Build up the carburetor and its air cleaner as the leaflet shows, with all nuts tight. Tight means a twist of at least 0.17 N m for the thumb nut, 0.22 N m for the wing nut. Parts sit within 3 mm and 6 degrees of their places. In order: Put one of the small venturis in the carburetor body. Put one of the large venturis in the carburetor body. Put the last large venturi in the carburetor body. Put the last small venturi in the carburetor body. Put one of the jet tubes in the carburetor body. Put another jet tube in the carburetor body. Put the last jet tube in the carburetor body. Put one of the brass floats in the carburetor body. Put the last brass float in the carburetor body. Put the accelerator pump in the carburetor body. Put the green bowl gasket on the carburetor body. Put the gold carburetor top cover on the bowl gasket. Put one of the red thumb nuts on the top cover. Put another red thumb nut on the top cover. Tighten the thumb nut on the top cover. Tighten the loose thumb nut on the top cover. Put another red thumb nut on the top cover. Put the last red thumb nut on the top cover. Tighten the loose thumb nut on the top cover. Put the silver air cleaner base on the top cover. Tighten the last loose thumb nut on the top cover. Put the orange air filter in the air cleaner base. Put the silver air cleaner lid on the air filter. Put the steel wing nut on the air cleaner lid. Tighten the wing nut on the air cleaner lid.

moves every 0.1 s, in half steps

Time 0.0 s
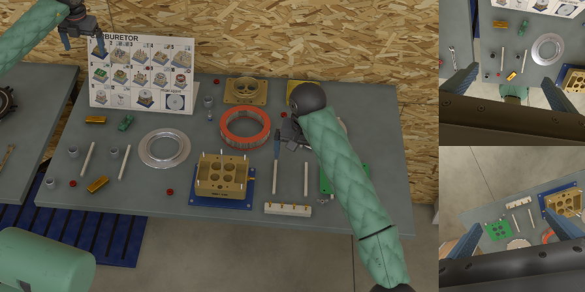C549 R545770475501600502402500520110e588773368 L383769585500600500598500479110e297767510

R496496498 L496498498
B501499500
B504497500
R499498498 B509494501
B513491501
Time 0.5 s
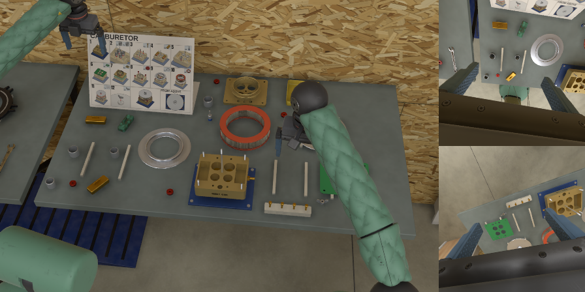C549 R546770476501600502402500520110e590773370 L384768586500600500598500479110e299767511

B517488501
B521485501
L498496497 B525482501
B528480502
B530478502
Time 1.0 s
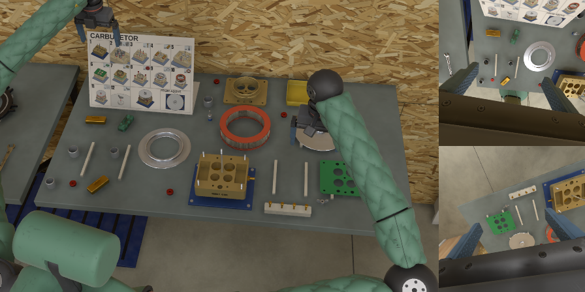C549 R558770488500600502402500519110e600773380 L395769597500600500598500479110e309767520

B532477502
B535476502
B535475502
B536474502
B537474502
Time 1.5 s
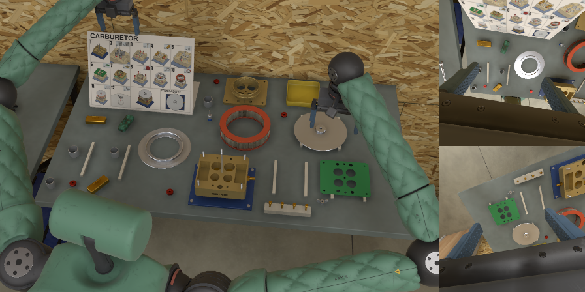C549 R573770504500600502402500519110e616773396 L410769612500600500598500480110e324767534

B536475502
B535475502
B533476502
B530478501
B528480501
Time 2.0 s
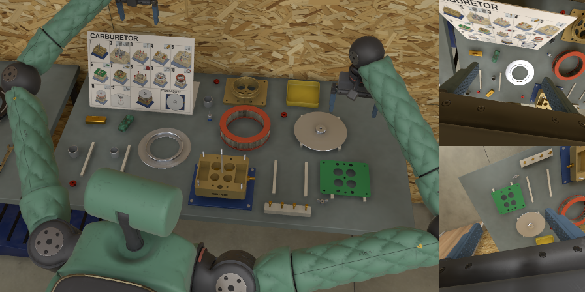C549 R588770519500600502402500518110e632773412 L424769626500600500598500481110e338767548

B524483501
B521485501
B517488501
B514491501
B508494501
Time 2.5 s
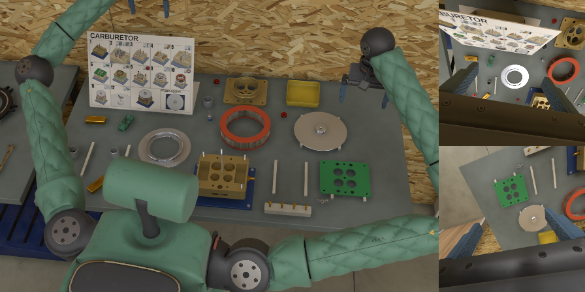C549 R596770527500600502402500518110e641773422 L432769634500600500598500481110e347767556

B504497500
hold
hold
hold
hold
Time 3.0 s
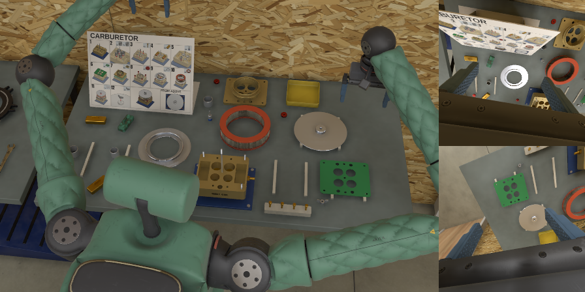C549 R596770527500600502402500518110e642773422 L432769634500600500598500481110e348767557

R487502502500498500500 L492506491e499496498
R468504502502494499500 L481516482e479486487
R440514504504488499500 L462534465498500501500e452478472
R415524506504482499500 L449554453497500499500e434474460
R394540514504478499500 L432572442494500499500e417478448
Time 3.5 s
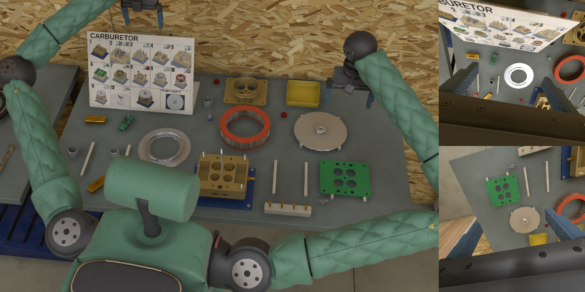C549 R583775529501600505400500508110e641771425 L424778627499600499598500481110e336762550

R382546519504476499500 L424582438e414510454
R374550520506472501500 L424588433494502499500e413536460
R371548517507472503500 L427590431496502501500
R375548514507474503500e478478568 L429588430494500502500
R374550513506474501500e474474576 L426586429494500502460
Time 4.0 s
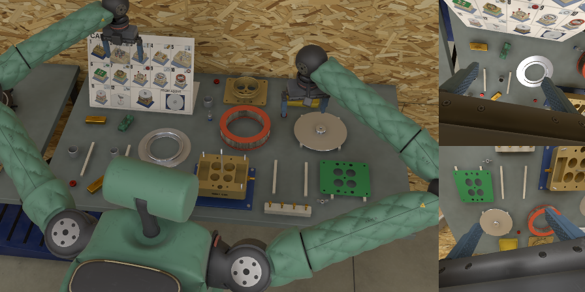C549 R551788534499600509401500484110e638766438 L405801610499600495598500480110e312769537

R374550513507474503500e470476581 L426584429493500500460
R375550514507474503500e466478586 L426580429494500499460
R379552517507474503500e462480591 L430580432496500501460
R378556519507472503460e455482598 L430584429494502502478
R382550522507474503460e450488601 L430582432494502502500
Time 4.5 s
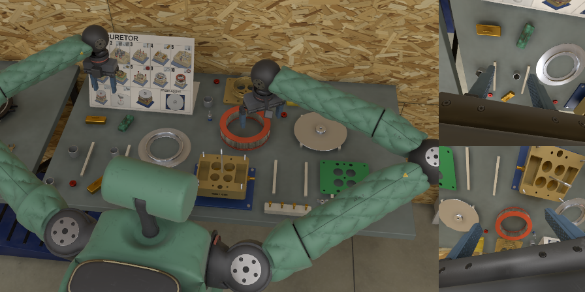C549 R519803538495599514408501461106e629760459 L386824592498600490598500479058e291782522

R380550523505474504460e443490606 L423582429494500502500
R380546523506474506460e439494603 L424582430496500501500
R382548522506474506478e437498603 L427586431496500501500
R386548524506474506500e429504603 L431586433496500501500
R384548528506472506500e423508605 L431582433494500502500
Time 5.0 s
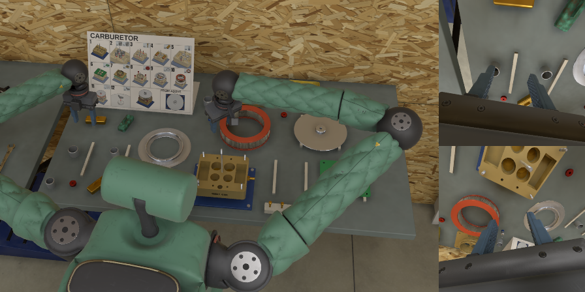C549 R488816545489598516420500441052e613757485 L366847575497599486598500479058e275795502

R381546524506474506500e417510602 L440570439496502501500
R376548521506474506500 L449558445496502501500
R377548518506474506500 L461546456
R380546518506474506500e406526593 L472534469
R378550519504474507500e401528589 L484522480498500501500
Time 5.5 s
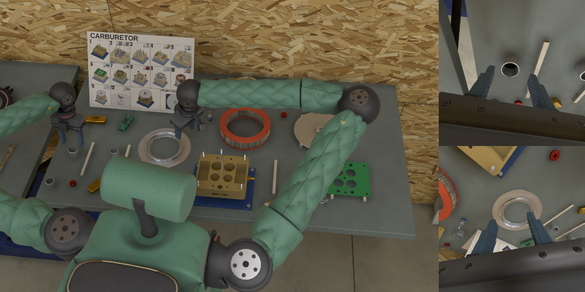C549 R456829550481597517436501423052e591760510 L354861564497599484598500478058e267803486

R376554521504474507500e395536588 L491514487
R381552520503474505500e398544581 L498506494
R384550518504474507500e399546573
R384548518504474507500e399550565 L503496498
R384548518504474507500e399554561
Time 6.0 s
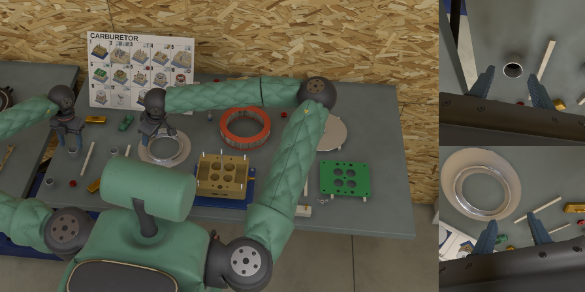C549 R425844555473595513456500410052e565769529 L354862563497598483598500478058e267804485

R382550519504474507500e394560557
R382550522504474507500e392560551
R394546518504478507500e403560541
R411540512503480505500e417554531
R428530508503484505500e432546524
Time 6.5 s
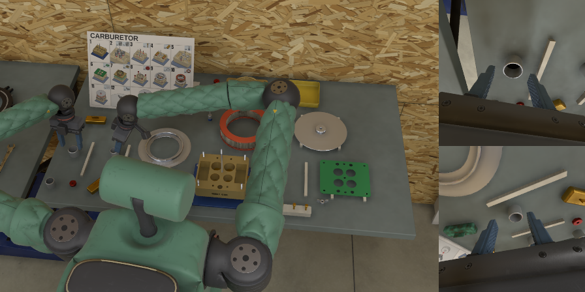C549 R398856560467594509476501403052e541781541 L354862564497599483598500478058e267804485

R445522508502488503500e445540518
R468516507e465530512
R487516502501498502500e478524507
R498506501e491516504
Re492512503
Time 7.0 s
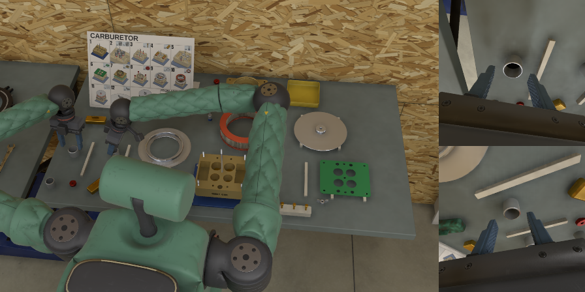C549 R392861561465593508480501402052e534786543 L354862563497599483598500478058e267804485

hold
hold
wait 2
R503496498 L502494496
R505494497
L503494498
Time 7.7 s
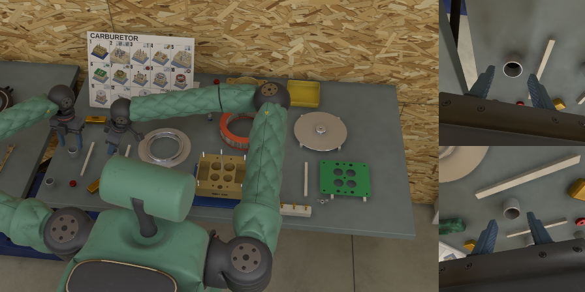C549 R392860561465593508479501402052e534786543 L354862563497599483598500478058e267804485

hold
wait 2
R502498499
R502502496 L502496496
R502506496
R502508496
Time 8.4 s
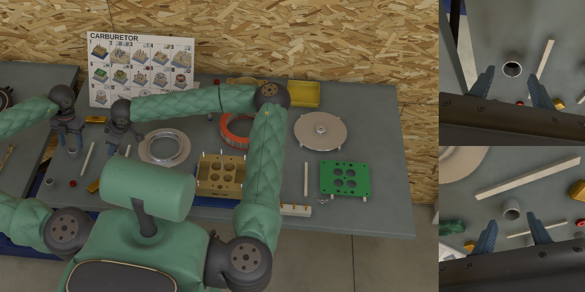C549 R393861561465593508479501402052e534787543 L354862563497599483598500478058e267804485

R502510496498498501500
R502510496
R503508498500500500500
R502506496
R502506496
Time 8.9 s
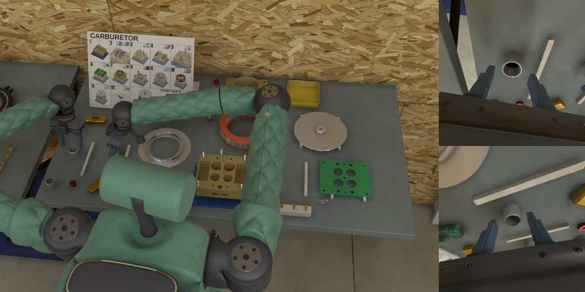C549 R393864560465593508480501402052e535789544 L354862563497599483598500478058e267804485

R502504496
hold
hold
R502496499500500500460
R502496499500500500460
R502496499500500500460
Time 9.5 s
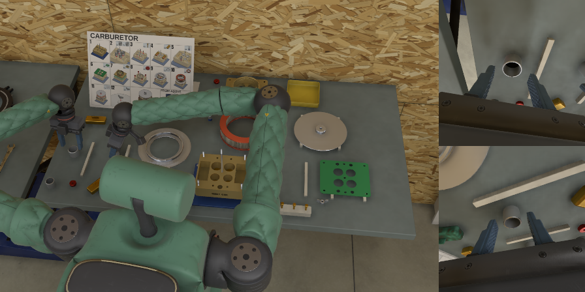C549 R393865560465593508480500402044e535789544 L354862563497599483598500478058e267804485

R502496496500500500460
R502498496500500500490
R501498497500500500490
R502498499500500500490
hold
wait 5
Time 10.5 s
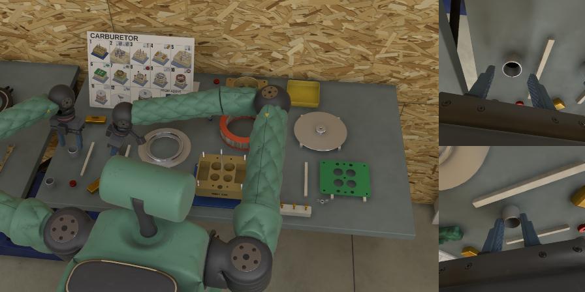C549 R393865560465593507480500402029e535790544 L354862563497599483598500478058e267804485

R504484499e497492499
R512468499
R528448495
R550436493
R572420492501498502500
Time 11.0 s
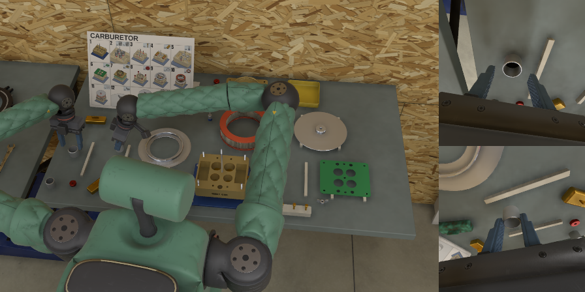C549 R400854560465593508480501402029e541784542 L354862563497599483598500478058e267804485

R585412494e579468474
R594416492500496500500e583468469
R598420492e585474465
R606430489499496498500e591484460
R614436486e599488453
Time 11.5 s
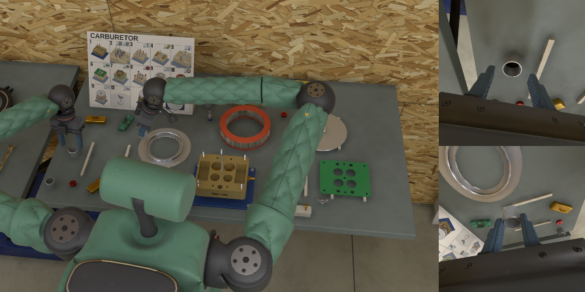C549 R426834558464593507483501401029e566775531 L354862563497599483598500478058e267804485

R615448478e601496449
R615458473500496500500e600502445
R618468471e600508440
R622478473499496498500e601514435
R621484472497496499500e596518431
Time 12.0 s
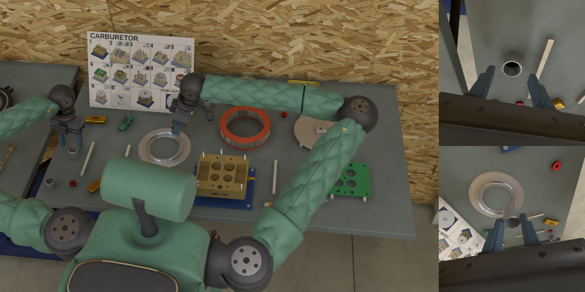C549 R454826552464593507485501401029e594774514 L354862563497599483598500478058e267804485

R620486470e594522425
R620488463500498500500e594526417
R618492454500496500500e588526412
R620498446e588528402
R617506438499496498500e585534397
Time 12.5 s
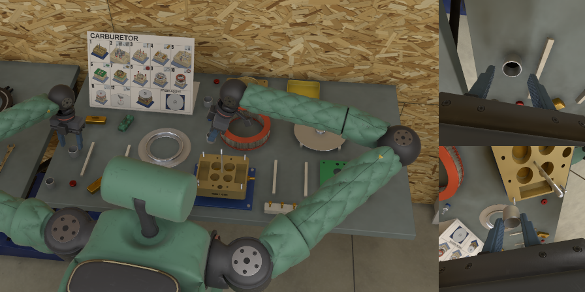C549 R487824540463593506488501401029e619779489 L354862563497599483598500478058e267804485

R603512428e574534399
R581520419e563534407
R539534418500498500500e538528438
R506548423500496500500e519522468
R488554443
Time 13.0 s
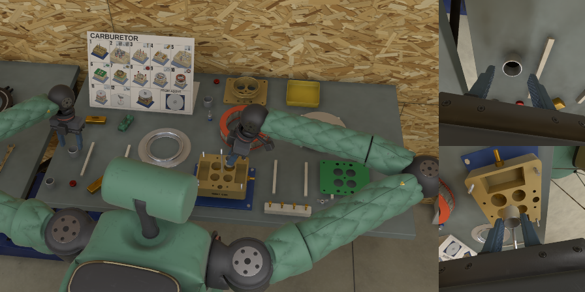C549 R499832520464593505491501400029e633786468 L354862563497599483598500478058e266804485

R487554463
R494546480
R502530492
R502514496500498500500
hold
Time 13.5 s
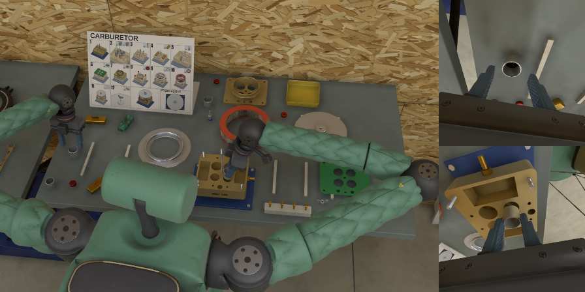C549 R498841517464593504491501400029e633791468 L354862563497599483598500478058e267804485

hold
hold
R503498498
R502502496 L502500499
R499506496 L502504499
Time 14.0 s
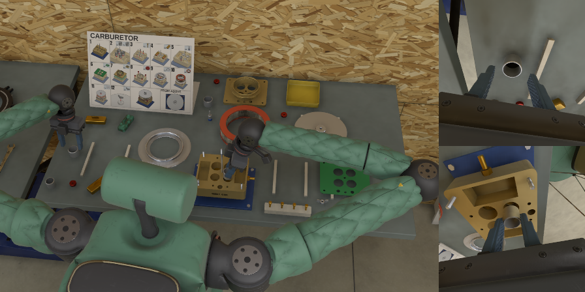C549 R498842517464593504491501400029e633791468 L354862563497599483598500478058e267804485

R499508496500502500500 L502506499
R501508497 L501506497
R501508497 L501506497
R501510497 L501506497
R501510497 L502506499
